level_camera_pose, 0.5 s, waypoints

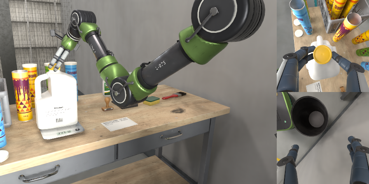R 738 573 893, 0 100 0, 22 0 97, 126, tips 0 -75 146, 12 74 147, -12 74 147. L -351 153 909, -54 83 -15, -26 0 97, 38, tips 0 28 144, 12 -27 146, -12 -28 146. Camera 1318, 1 27 96, 100 -3 0
R685643473500600500522500597126t500500500i500500500m500500500 L412538477446583485474500597038t500500500i500500500m500500500

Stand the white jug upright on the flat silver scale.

L412540477446583485474501597024t500471488i500524492m500526490
